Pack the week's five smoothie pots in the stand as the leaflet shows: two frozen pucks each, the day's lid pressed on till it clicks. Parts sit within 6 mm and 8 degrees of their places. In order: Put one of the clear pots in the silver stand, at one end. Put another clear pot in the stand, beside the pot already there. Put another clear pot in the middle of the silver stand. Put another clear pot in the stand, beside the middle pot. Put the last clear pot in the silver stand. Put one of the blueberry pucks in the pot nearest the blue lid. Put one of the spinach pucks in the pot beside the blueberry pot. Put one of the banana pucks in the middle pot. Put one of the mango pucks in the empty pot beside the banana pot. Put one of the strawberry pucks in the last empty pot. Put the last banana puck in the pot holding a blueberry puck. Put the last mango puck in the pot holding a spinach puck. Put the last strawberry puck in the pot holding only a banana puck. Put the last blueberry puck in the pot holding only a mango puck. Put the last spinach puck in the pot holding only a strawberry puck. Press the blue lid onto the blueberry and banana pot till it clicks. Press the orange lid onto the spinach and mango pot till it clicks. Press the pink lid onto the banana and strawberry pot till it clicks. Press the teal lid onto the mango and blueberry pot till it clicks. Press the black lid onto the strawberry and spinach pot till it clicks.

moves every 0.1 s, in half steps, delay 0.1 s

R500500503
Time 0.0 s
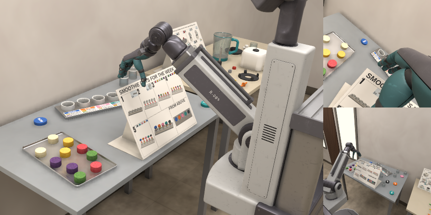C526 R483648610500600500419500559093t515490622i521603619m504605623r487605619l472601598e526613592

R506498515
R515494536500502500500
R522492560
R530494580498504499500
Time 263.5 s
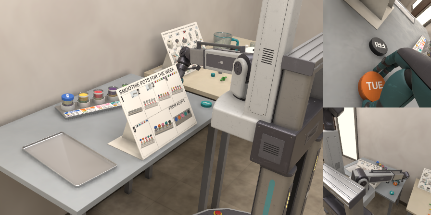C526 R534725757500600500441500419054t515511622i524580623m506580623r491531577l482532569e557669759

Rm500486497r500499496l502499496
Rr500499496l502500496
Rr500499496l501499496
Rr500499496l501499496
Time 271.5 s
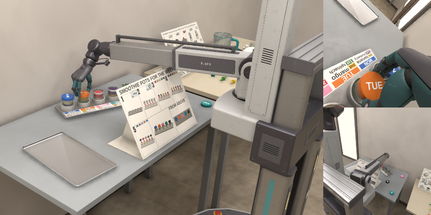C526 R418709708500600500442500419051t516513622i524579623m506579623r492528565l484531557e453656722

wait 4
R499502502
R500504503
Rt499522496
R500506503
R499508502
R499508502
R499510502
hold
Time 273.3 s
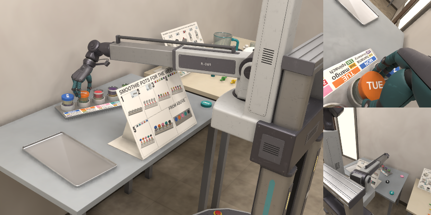C526 R418709708500600500442500419052t516512622i524579623m506579623r492528565l484531557e453657722

R500500503
R500498503
R500496503
hold
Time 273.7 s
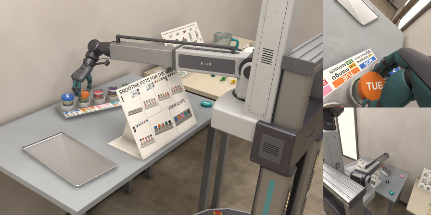C526 R418709708500600500442500419051t515513622i524579623m506579623r492528565l484531557e453656722

hold
R502498501
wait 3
R500496500
R500494500
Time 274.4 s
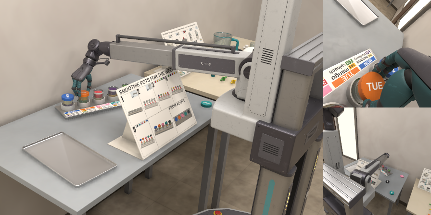C526 R418708708500600500442500419051t514513622i524579623m506579623r492528565l484531557e453656722

R502494501
hold
Rt502522495
hold
hold
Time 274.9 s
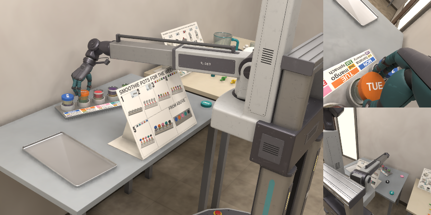C526 R418708708500600500442500419051t514513622i524579623m506579623r492528565l484531557e453655722

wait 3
R500500500
R500502500
R500504500
R500504500
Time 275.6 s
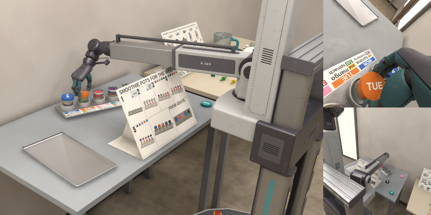C526 R418708708500600500442500419051t514513622i524579623m506579623r492528565l484531557e453656722

R500504500
R500504500
R499506502
R500500503
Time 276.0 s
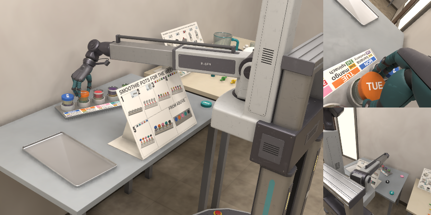C526 R418709708500600500442500419051t515513622i524579623m506579623r492528565l484531557e453656722

hold
R499500502
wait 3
Rt502517497i499493500m499490498
Rt501506499i500498500m500497499r500500499
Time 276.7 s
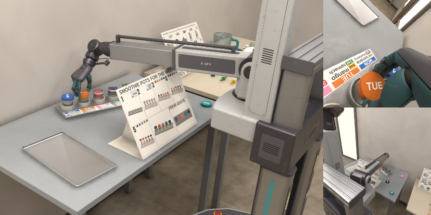C526 R418709708500600500442500419051t515513622i524579623m506579623r492528565l484531557e453656722

Rt500499500i500501500m500501500r500500499l501500500
Rr499500500l499500500
Rt499499500m500501500r499500500l500500501
Rt499499500i500501500r500500499l500500501
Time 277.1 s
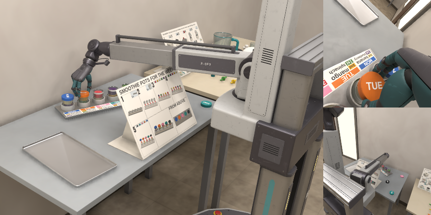C526 R418709708500600500442500419055t516511623i524581623m506581623r492528565l484531556e453656722

Rt499497500i500503500m500503500r501500500l501500500
Rt499494499i500508500m500507500r500500503l500500502
Rt499493499m500508500r500501505l499501505
Rt500497500i499505500r499501505l500499508
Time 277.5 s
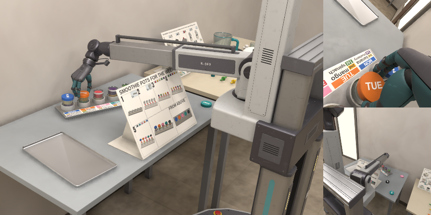C526 R418709708500600500442500419061t515508622i524584623m506584623r492528566l483531557e453656722

Rr499502508l499501510
Rt500502500r499502507l500501508
hold
Rr500501502
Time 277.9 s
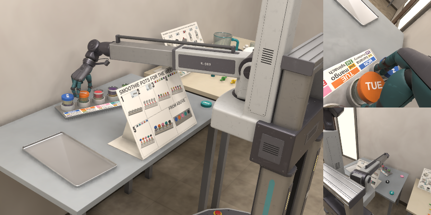C526 R418709708500600500442500419069t515505622i524589623m506589623r491530575l482531567e453656722

Rr500500501l500501502
Rl500501502
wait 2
R500480500l500500501
R499460502
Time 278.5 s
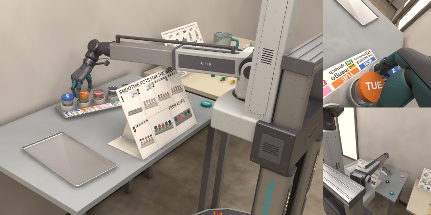C526 R418708708500600500442500419068t515506622i523589623m506589623r491531578l482533570e453656722

R503442505
R508434515500502500500
R523448532500506500500
R539468550500508500500
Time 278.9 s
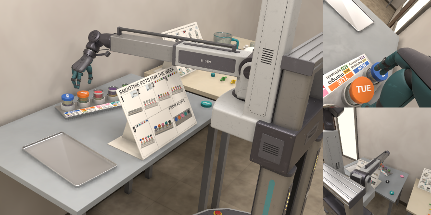C526 R419696710500600500441500420069t515506622i523589623m506589623r491531578l482532570e454646723

R548486561500510500500
R551496563500510500500
R554500563500510500500
R554502563500510500500
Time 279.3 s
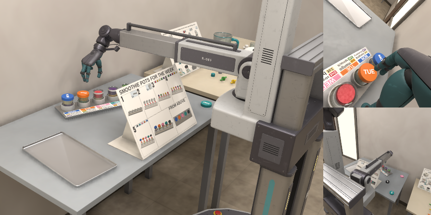C526 R429693722499600500435499424069t515506622i523589623m506589623r491531578l482532570e464643732

R554502563500510500500
R551500563501510498500
R550502562501510498500
R547504562500510500500
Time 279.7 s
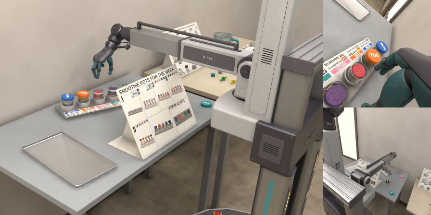C526 R441694736499600500429500429069t515506622i523589623m506589623r491531578l482532570e477643742

R547506562500510500500
R548508564500510497500
R551506563500508497500
R553504562500508500500
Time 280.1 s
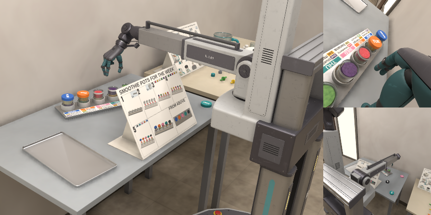C526 R451695750500600500424500435069t515506622i523589623m506589623r491531578l482532570e487644753

R553504562500510500500
R551504563500510500500
R551502563500510500500
R551500561501510498500
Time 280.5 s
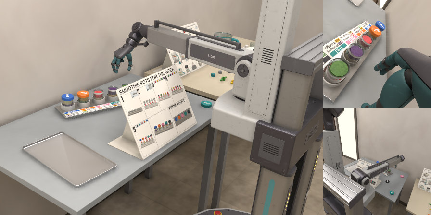C526 R463696763499600499420499440069t515506622i523589623m506589623r491531578l482532570e498645763

R549502559501510498500
R548504561500510500500
R548506561500510500500
R550506562501510498500
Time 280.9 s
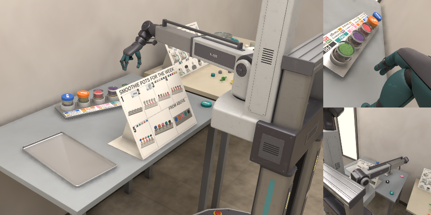C526 R473696776499600499415499447069t515506622i523589623m506589623r491531578l482532570e509646773

R550508562501512498500
R549512559500512500500
R546524554500510500500
R538538548503508500500
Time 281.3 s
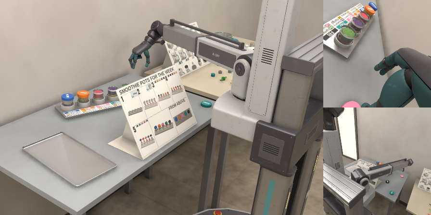C526 R484699789499600499411499454069t515506622i523589623m506589623r491531578l482532570e519647783

R524556533
R513572522
R502576510500500500500
R500574503
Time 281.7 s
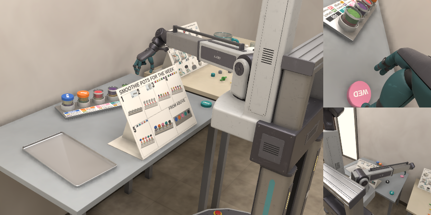C526 R489712796499600500410500457069t515506622i523589623m506589623r491531578l482532570e525657789

R500556500
R502534501
R502516501
hold
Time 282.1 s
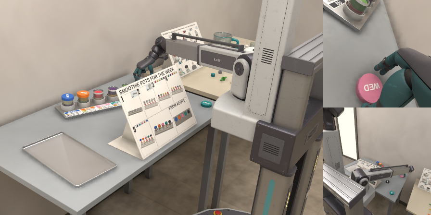C526 R489723796499600500410499457069t515506622i523589623m506589623r491531578l482532570e525668790

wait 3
R498500499
hold
hold
R497500500
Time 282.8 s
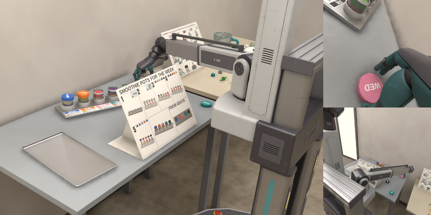C526 R489723796499600500410500457069t515506622i523589623m506589623r491531578l482532570e525669790

hold
hold
R502502501
R502506501
R502508501
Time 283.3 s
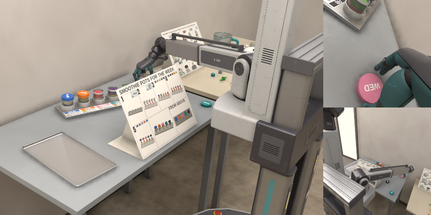C526 R489723796499600500410500457069t515506622i523589623m506589623r491531578l482532570e525669790

R500508503
R500506503
R500506500
R500506500
